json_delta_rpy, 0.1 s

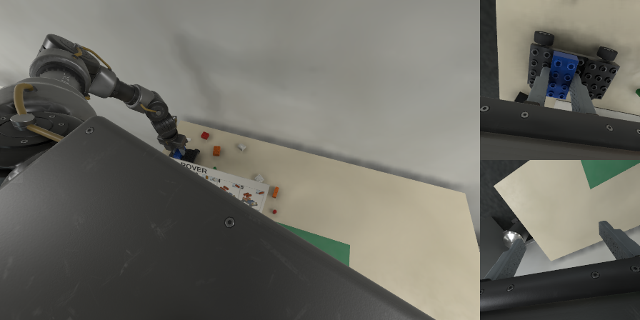R 357 -478 550, 0 0 -100, 0 100 0, 110. L 344 519 57, 0 0 -100, 28 -96 0, 30. Base. Head 32 62. Camera 105 34 831, 40 25 -88, 53 -85 0

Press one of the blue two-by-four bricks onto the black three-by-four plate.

{"left": {"position": {"x": 0.1, "y": 0.1, "z": -2.3}, "grip": 0.15}}
